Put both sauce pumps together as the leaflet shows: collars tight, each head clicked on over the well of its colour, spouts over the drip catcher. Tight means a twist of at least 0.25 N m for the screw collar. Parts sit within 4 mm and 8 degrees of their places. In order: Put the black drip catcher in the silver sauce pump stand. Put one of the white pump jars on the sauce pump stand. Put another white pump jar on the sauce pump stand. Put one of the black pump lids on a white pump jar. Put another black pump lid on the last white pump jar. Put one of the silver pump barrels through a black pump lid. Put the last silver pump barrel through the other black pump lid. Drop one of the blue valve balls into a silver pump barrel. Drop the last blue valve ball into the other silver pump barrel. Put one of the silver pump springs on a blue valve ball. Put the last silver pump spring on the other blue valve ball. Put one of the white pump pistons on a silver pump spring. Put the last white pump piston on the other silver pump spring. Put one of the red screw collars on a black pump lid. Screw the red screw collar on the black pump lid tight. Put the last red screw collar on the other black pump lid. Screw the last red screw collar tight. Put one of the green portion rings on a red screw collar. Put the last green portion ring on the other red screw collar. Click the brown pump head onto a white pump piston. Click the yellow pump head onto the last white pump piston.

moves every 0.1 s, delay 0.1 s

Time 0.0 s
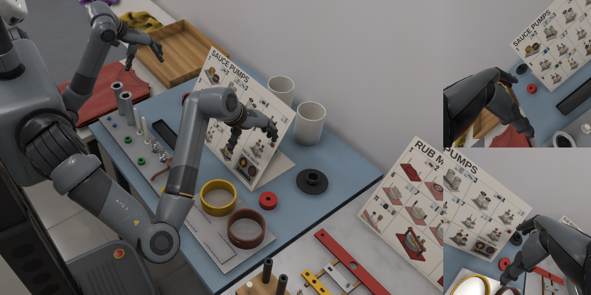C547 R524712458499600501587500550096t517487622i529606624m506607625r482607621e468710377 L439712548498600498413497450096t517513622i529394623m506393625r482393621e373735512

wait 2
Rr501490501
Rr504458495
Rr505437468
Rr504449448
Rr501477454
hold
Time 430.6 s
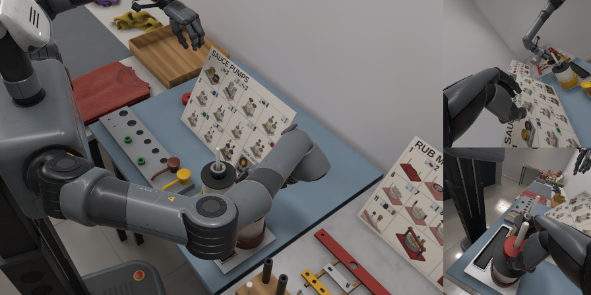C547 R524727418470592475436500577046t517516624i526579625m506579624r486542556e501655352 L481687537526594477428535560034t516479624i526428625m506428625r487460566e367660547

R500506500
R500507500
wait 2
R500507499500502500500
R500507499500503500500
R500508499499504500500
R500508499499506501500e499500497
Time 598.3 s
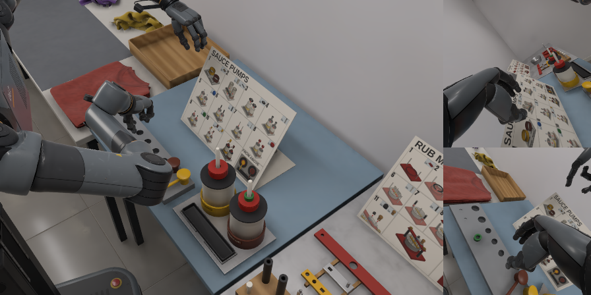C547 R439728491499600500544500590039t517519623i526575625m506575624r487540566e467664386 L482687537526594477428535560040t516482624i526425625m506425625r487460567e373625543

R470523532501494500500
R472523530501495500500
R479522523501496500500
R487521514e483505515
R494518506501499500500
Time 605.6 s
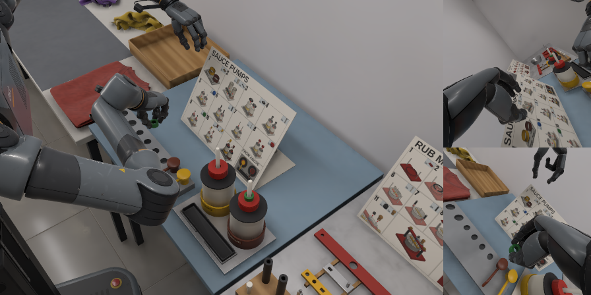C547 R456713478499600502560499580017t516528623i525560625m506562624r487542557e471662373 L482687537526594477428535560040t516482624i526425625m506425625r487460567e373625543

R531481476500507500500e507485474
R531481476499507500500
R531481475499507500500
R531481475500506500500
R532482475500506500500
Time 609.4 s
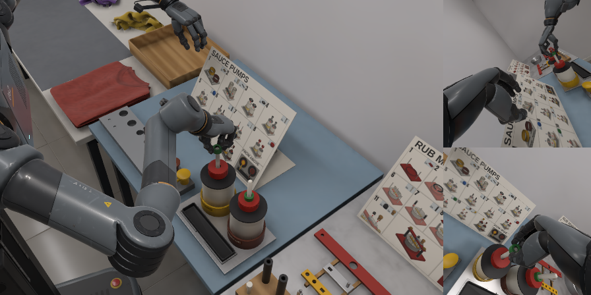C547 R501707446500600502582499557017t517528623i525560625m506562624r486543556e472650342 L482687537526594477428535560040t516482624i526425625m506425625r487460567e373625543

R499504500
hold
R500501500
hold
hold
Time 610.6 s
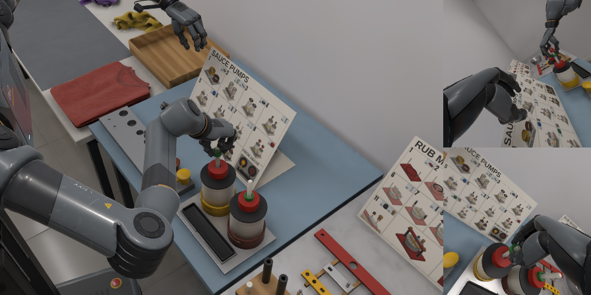C547 R501710446500600502582499557017t517528623i525560625m506562624r486543556e471651342 L482687537526594477428535560040t516482624i526425625m506425625r487460567e373625543

R500509500
R500510500
R500511500
R500512500
R500511500
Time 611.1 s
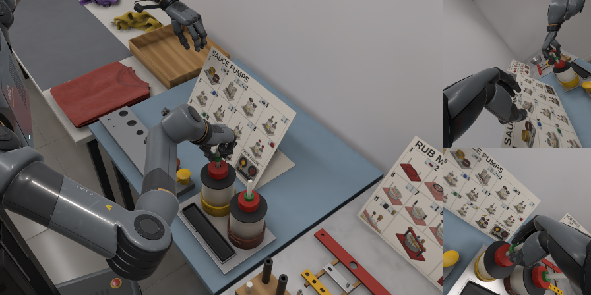C547 R501715446500600502582499557017t517528623i525560625m506562624r486543556e471653343 L482687537526594477428535560040t516482624i526425625m506425625r487460567e373625543

R500510500
R500510499e500502501
R500509499
R501507500
R500505500
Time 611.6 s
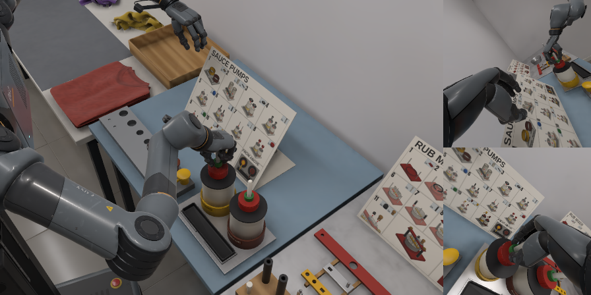C547 R502720446500600502582499557017t517528623i525560625m506562624r486543556e470656343 L482687537526594477428535560040t516482624i526425625m506425625r487460567e373625543

R499504500
R499503500
hold
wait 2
Rt501508498i500495498m500497499
Rt500502500i500499500m500499500
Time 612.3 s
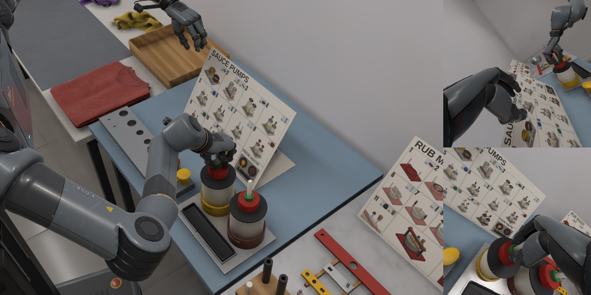C547 R501722446500600502582499557017t517528623i525560625m506562624r486543556e470657343 L482687537526594477428535560040t516482624i526425625m506425625r487460567e373625543

Rt500499500i500501500m500501500
Rt500499500i500501500m500501500
Rt500498500i500502500m500502500
Rt500498500i500503500m500503500
Rt500494500i501508500m500506500r500499502
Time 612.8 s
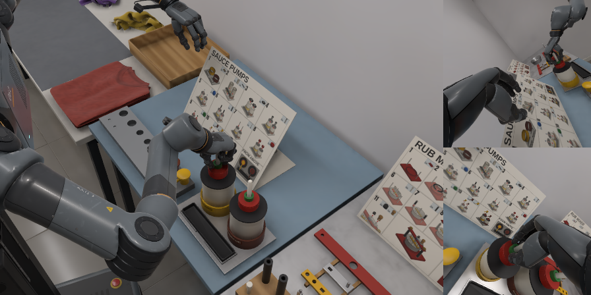C547 R501722446500600502582499557022t516525624i525562625m506564625r486543556e470657343 L482687537526594477428535560040t516482624i526425625m506425625r487460567e373625543

Rt500490500i501514500m500511500r500498506
Rt500486500i502517500m500515500r500497506
Rt500490500r500498506
Rt500495500i501506499r500499505
hold
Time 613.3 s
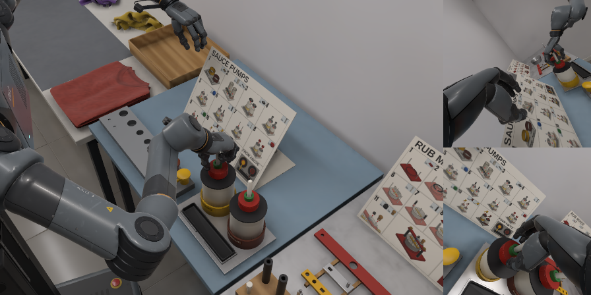C547 R501722446500600502582499557053t516511624i527581625m506581625r487540563e470657343 L482687537526594477428535560040t516482624i526425625m506425625r487460567e373625543

hold
hold
Rr500500501
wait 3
R500497500
R500492500
R500487500
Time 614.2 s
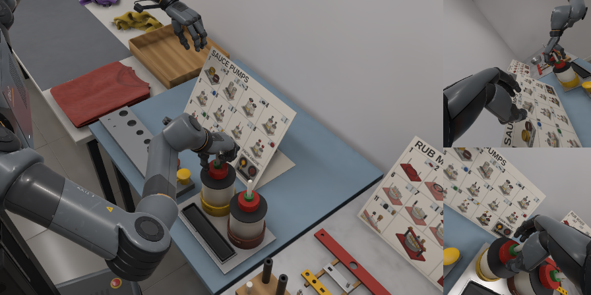C547 R501721446500600502582499557054t516511624i527582625m506582625r487540567e470656343 L482687537526594477428535560040t516482624i526425625m506425625r487460567e373625543

R499484499
R499482499
R499481500
R500481500
R500482500
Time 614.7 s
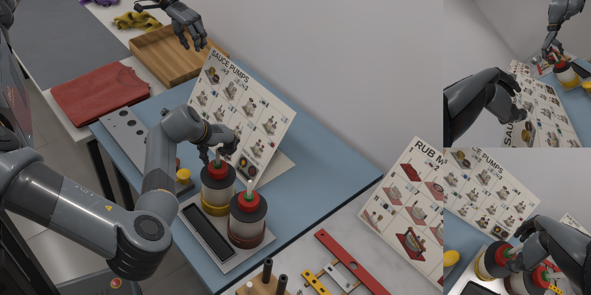C547 R501713446500600502582499557054t516511624i527582625m506582625r487540567e471653342 L482687537526594477428535560040t516482624i526425625m506425625r487460567e373625543

R500482500e504488499
R500482500
R501481500
R500483499
R500485500
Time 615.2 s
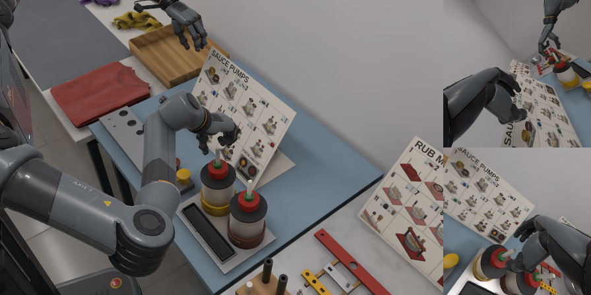C547 R501702446500600502582499557054t516511624i527582625m506582625r487540567e473647341 L482687537526594477428535560040t516482624i526425625m506425625r487460567e373625543

R500489500
R500494500
hold
hold
R494499505500502500500
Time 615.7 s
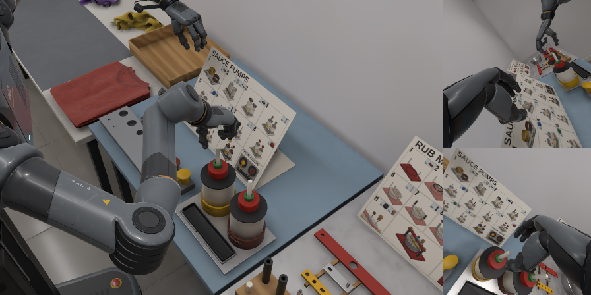C547 R501698446500600502582499557054t516511624i527582625m506582625r487540567e473646341 L482687537526594477428535560040t516482624i526425625m506425625r487460567e373625543

R486500511500504500500
R476501519500506500500
R470502524500508500500e505512529
R467503525499509500500
R468505524499509500500
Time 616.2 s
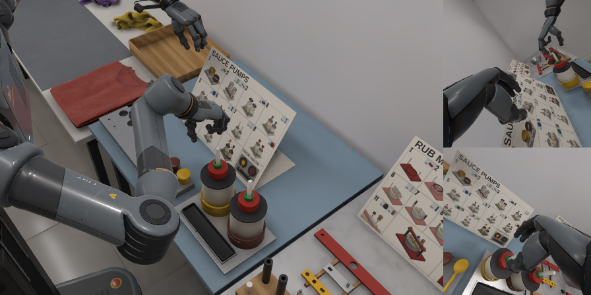C547 R490699455500600502588499548054t516511624i527582625m506582625r487540567e475651353 L482687537526594477428535560040t516482624i526425625m506425625r487460567e373625543

R469510523500510500500
R470517522500511500500
R474526519500511500500e492519534
R478533518500511500500
R481538516500511500500
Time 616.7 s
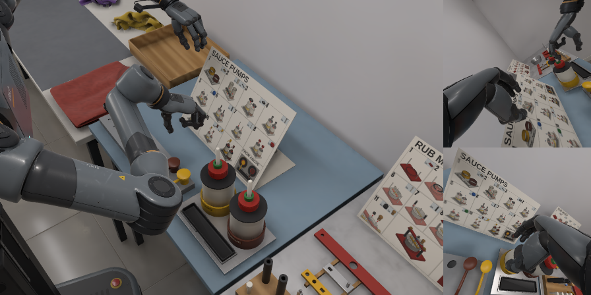C547 R475708466500600501595500530054t516511624i527582625m506582625r487540567e471662371 L482687537526594477428535560040t516482624i526425625m506425625r487460567e373625543

R483541515500511500500
R485541514500510500500e482518524
R485540513500510500500
R489534510501508500500
R493528506501505500500
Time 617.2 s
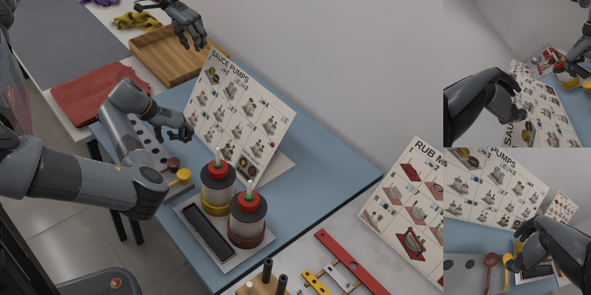C547 R466730474500600501599500511054t516511624i527582625m506582625r487540567e461672384 L482687537526594477428535560040t516482624i526425625m506425625r487460567e373625543

R498521503
R500516501e498502504
R500513500
R500513500
R500514500
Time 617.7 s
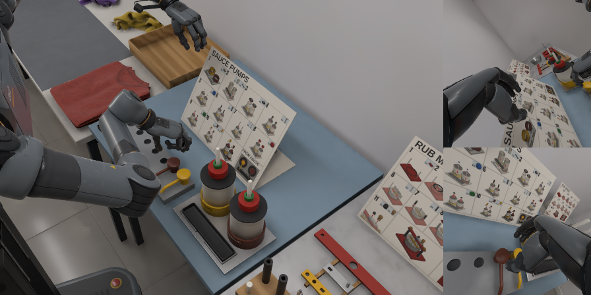C547 R465740476500600502600500508054t516511624i527582625m506582625r487540567e459674386 L482687537526594477428535560040t516482624i526425625m506425625r487460567e373625543

R500514500
R500513500
R501512499
R501510499
R500508500
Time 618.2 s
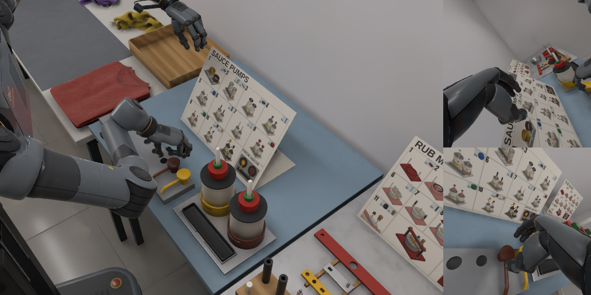C547 R466747476500600502600500508054t516511624i527582625m506582625r487540567e457676387 L482687537526594477428535560040t516482624i526425625m506425625r487460567e373625543

R500505500
hold
hold
hold
R500501500
R500502500
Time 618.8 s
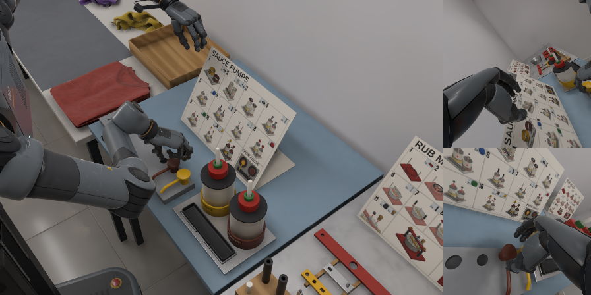C547 R466749476500600502600500508054t516511624i527582625m506582625r487540567e456676387 L482687537526594477428535560040t516482624i526425625m506425625r487460567e373625543

R500504500
R500506499
R500507500
R499507500
R499506500
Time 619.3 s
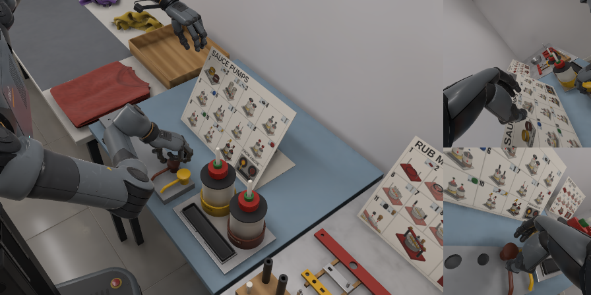C547 R466752476500600502600500508054t516511624i527582625m506582625r487540567e455677387 L482687537526594477428535560040t516482624i526425625m506425625r487460567e373625543

R500506499e500499502
R500507499
R500506500
R500505500
R500504499
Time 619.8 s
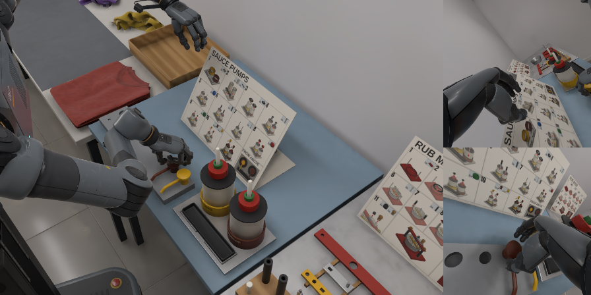C547 R466755476500600502600500508054t516511624i527582625m506582625r487540567e454678388 L482687537526594477428535560040t516482624i526425625m506425625r487460567e373625543

hold
R500500500
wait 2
Rt500503500i500497500m500497500
Rt500505500i500495500m500495500
Rm500495500
Rt500505500i500495500m500494500
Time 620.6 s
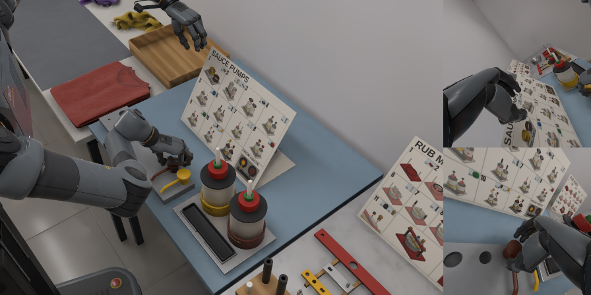C547 R466756476500600502600500508047t516514624i526578625m506578625r487540567e454678388 L482687537526594477428535560040t516482624i526425625m506425625r487460567e373625543

Rt500504500i500495500m500494500
Rt500504500i500495500m500495500
Rt500499500i500495500m500494500
Ri500495500m500499500
Rt501508499i500498500m500497499r500500499
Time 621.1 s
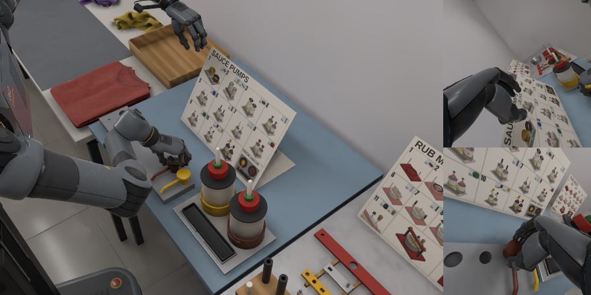C547 R466756476500600502600500508039t516516624i526572625m506571625r487540567e454678388 L482687537526594477428535560040t516482624i526425625m506425625r487460567e373625543

Rt502517497i500497499m500495498r500500497
Rt502522495i500494498m500492497
Rt501519496i499492498r500500497
Rt501519496i499490498m500489496r500500497
Rr500500497
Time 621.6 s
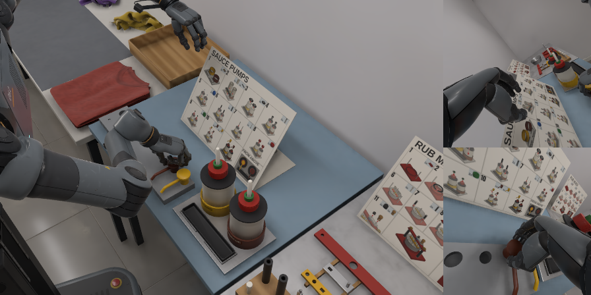C547 R466756476500600502600500508036t517520623i526572624m506572625r487540563e454678388 L482687537526594477428535560040t516482624i526425625m506425625r487460567e373625543

Rm500489497r500500497
hold
R500498500r500500497
R500496500
R499494500
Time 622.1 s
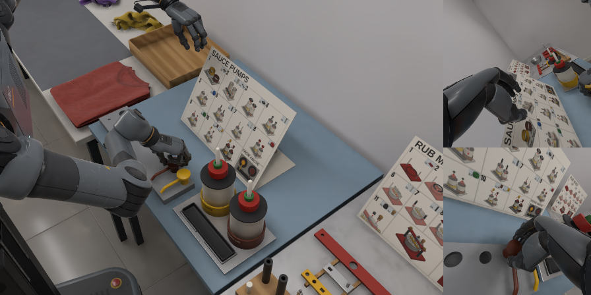C547 R466755476500600502600500508036t516519623i526572624m506571625r487540560e454678388 L482687537526594477428535560040t516482624i526425625m506425625r487460567e373625543

R499492499r500501499
R500491499
R500491500
R500491500r500501499
R500489500
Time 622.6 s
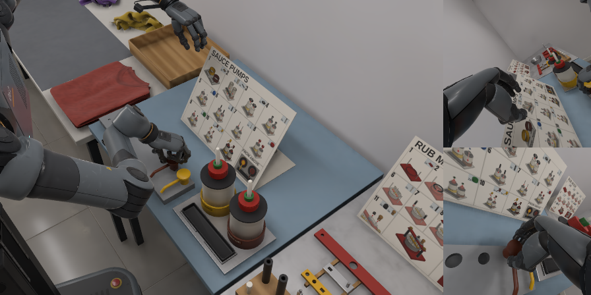C547 R465751476500600502600500508036t516519623i526572624m506571625r487541558e455677387 L482687537526594477428535560040t516482624i526425625m506425625r487460567e373625543

R500485500
R500480500e507493499
R500476500
R500473499
R501471497
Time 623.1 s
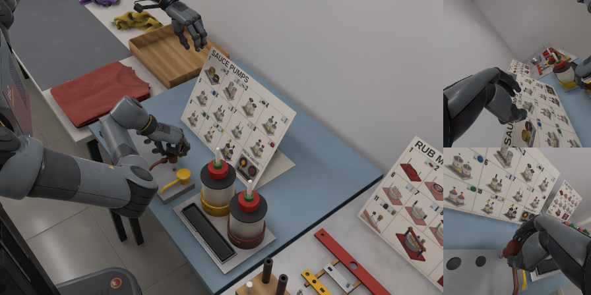C547 R465741476500600502600500508036t516519623i526572624m506571625r487542557e459674385 L482687537526594477428535560040t516482624i526425625m506425625r487460567e373625543

R503470495e511491494
R505468492
R506466488
R507465485
R508465483
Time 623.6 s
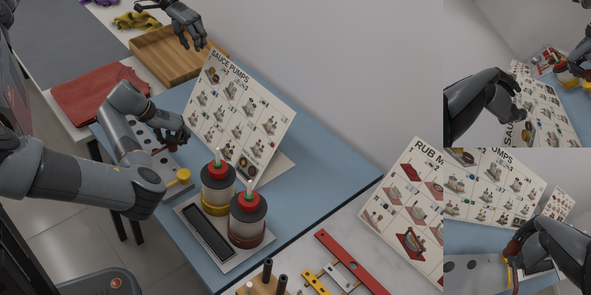C547 R468724471500600502600500508036t516519623i526572624m506571625r487542557e465670379 L482687537526594477428535560040t516482624i526425625m506425625r487460567e373625543

R511466481e512488482
R513468479
R517471476
R520474473
R523479470e508486468
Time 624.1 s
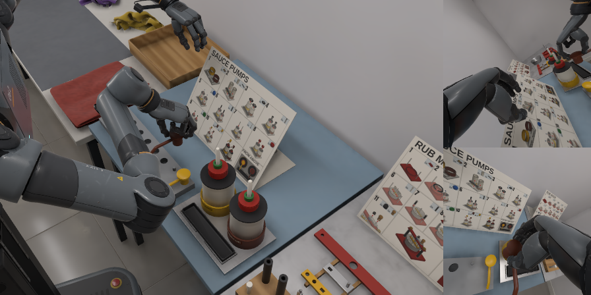C547 R474708462500600502600500508036t516519623i526572624m506571625r487542557e469665370 L482687537526594476428535560040t516482624i526425625m506425625r487460567e373625543

R524482468
R525483467
R525484467
R525483467e500483465
R526483468
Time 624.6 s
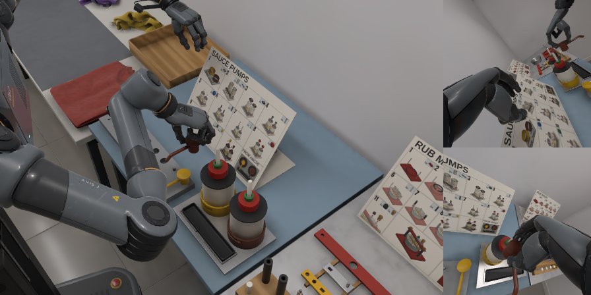C547 R488697443500600502600500508036t516519623i526572624m506571625r487542557e471656348 L482687537526594477428535560040t516482624i526425625m506425625r487460567e373625543

R528484469
R529486470
R529489473
R529493478e496485480
R529496482
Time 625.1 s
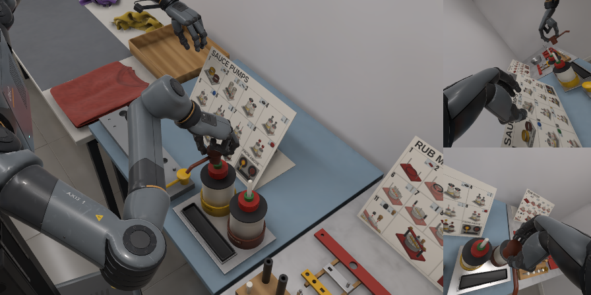C547 R503690427500600502600500508036t516519623i526572624m506571625r487542557e469648333 L482687537526594477428535560040t516482624i526425625m506425625r487460567e373625543

R529498485
R530500486
R529501486
R524502488
R517505492
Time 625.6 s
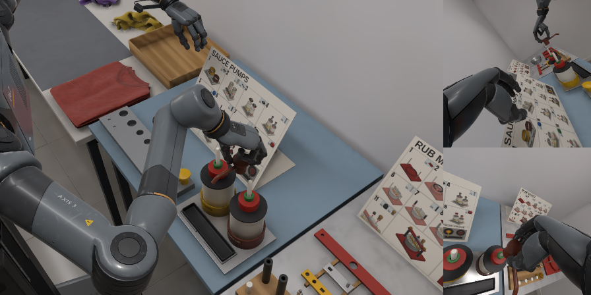C547 R518689420500600502600500508036t516519623i526572624m506571625r487542557e468645330 L482687537526594477428535560040t516482624i526425625m506425625r487460567e373625543

R509507496
R503508499
R500508501
R499507501
R499506500
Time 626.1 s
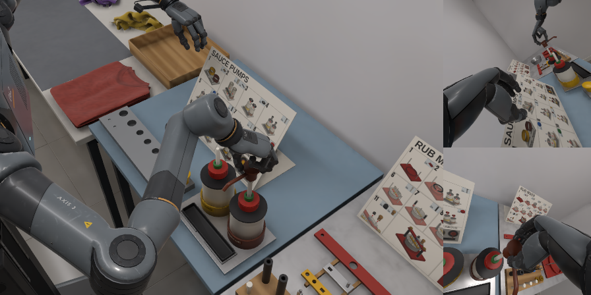C547 R523693418500600502600500508036t516519623i526572624m506571625r487542557e467646330 L482687537526594477428535560040t516482624i526425625m506425625r487460567e373625543

R500505500
hold
hold
hold
Rt502527493i499486497m500485494r500501500
R499500500t503531491i499484496m500483493
